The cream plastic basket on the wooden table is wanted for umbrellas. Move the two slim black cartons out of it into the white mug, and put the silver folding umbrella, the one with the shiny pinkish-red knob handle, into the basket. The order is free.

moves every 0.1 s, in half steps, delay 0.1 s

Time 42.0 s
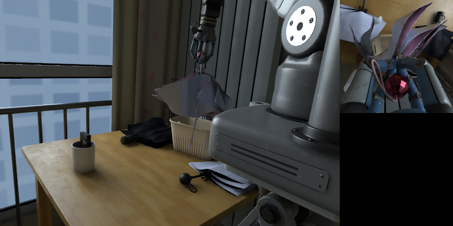C513 R531503489489599507487491599004t500491620i508500619m500509621r492500620e554443417

R513498517
R505498507
hold
hold
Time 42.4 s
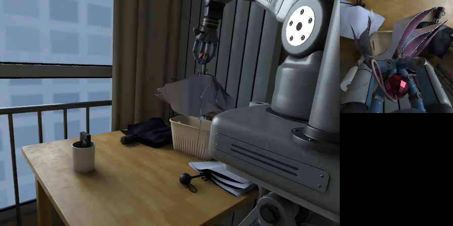C513 R533503492489599508487491599004t500491620i508500619m500509621r492500620e555449421

hold
hold
hold
hold
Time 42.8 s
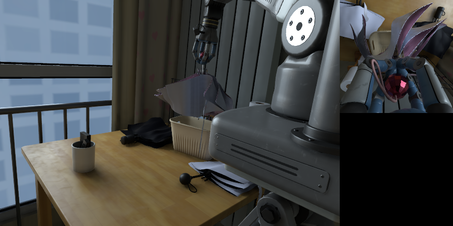C513 R533503492489599508487491599004t500491620i508500619m500508621r492500620e555449421

hold
hold
hold
hold
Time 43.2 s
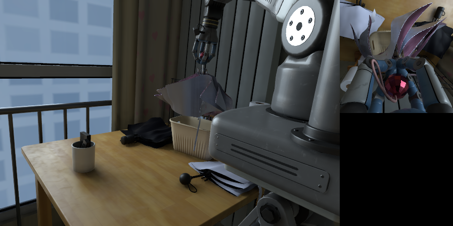C513 R533503492489599508487491599004t500491620i508500619m500508621r492500620e555449421

hold
hold
hold
hold
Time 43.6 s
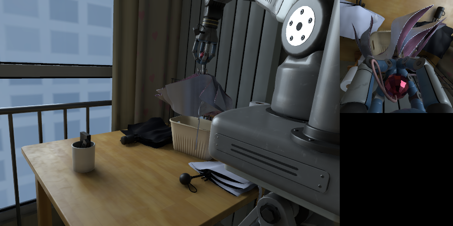C513 R533503492489599508487491599004t500491620i508500619m500508621r492500620e555449421

hold
hold
hold
hold
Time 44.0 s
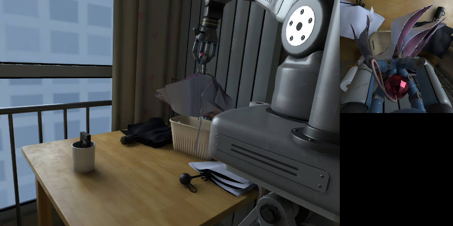C513 R533503492489599508487491599004t500491620i508500619m500508621r492500620e555449421

hold
hold
hold
hold
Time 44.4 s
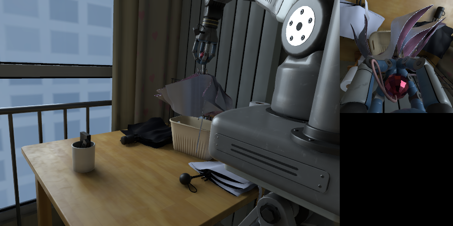C513 R533503492489599508487491599004t500491620i508500619m500508621r492500620e555449421

hold
hold
hold
hold
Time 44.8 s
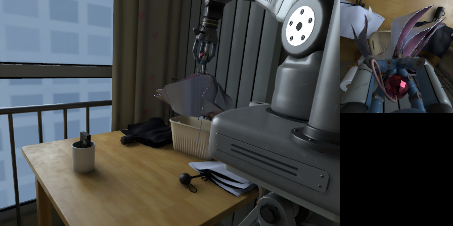C513 R533503492489599508487491599004t500491620i508500619m500508621r492500620e555449421

hold
hold
hold
hold
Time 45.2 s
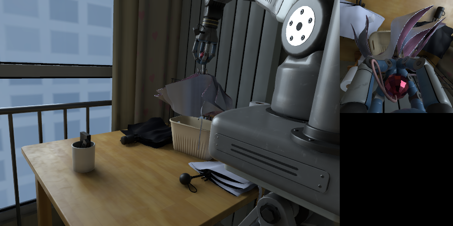C513 R533503492489599508487491599004t500491620i508500619m500508621r492500620e555449421

hold
hold
hold
hold
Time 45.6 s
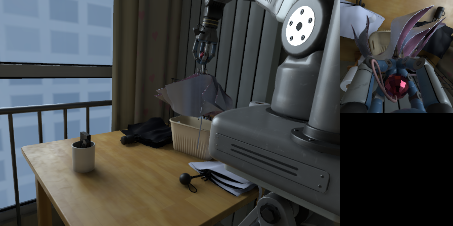C513 R533503492489599508487491599004t500491620i508500619m500508621r492500620e555449421

hold
hold
hold
hold
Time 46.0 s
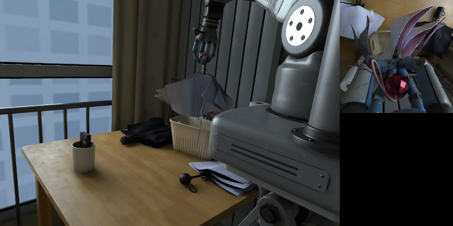C513 R533503492489599508487491599004t500491620i508500619m500508621r492500620e555449421

hold
hold
hold
hold
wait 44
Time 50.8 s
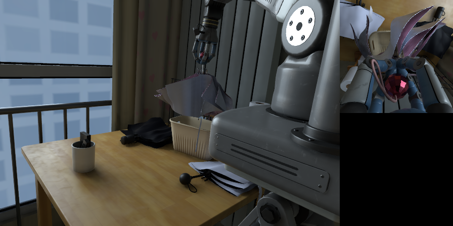C513 R533503492489599508487491599004t500491620i508500619m500508621r492500620e555449421

hold
hold
hold
hold
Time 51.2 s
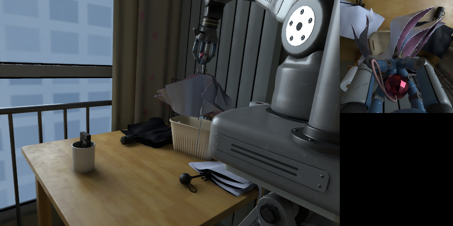C513 R533503492489599508487491599004t500491620i508500619m500508621r492500620e555449421

hold
hold
hold
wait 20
R502502498
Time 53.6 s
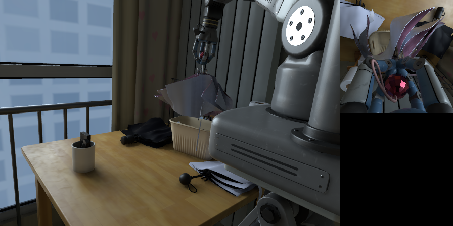C513 R533503492489599508487491599004t500491620i508500619m500508621r492500620e555449421

R504510499
R504524501
R504536501
R504544501
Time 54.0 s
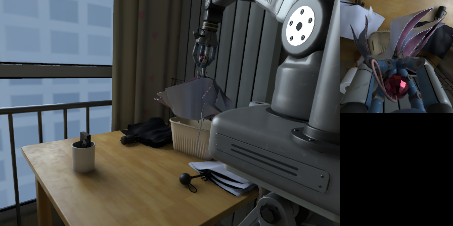C513 R533507493489599508487491599004t500491620i508500619m500508621r492500620e555449421

R504546501
R502548500
R502546498r505500498
R500544498
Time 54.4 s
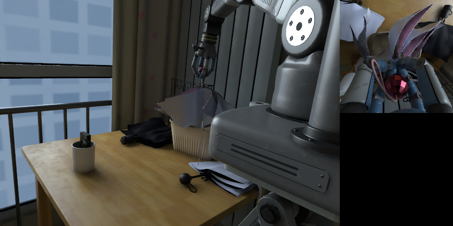C513 R533518493489599508487491599004t500491620i508500619m500508621r492500620e555451422

R502542498r505500498
R502532500
R502520498
Ri497500500
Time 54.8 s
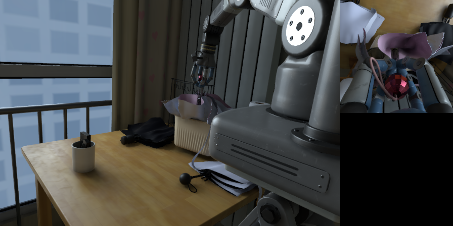C513 R533526493489599508487490599003t500491620i508500619m500508620r493500621e554454423

Rm500495498
Ri497500499
Rt500500503i501500503m500500503r500500503
hold
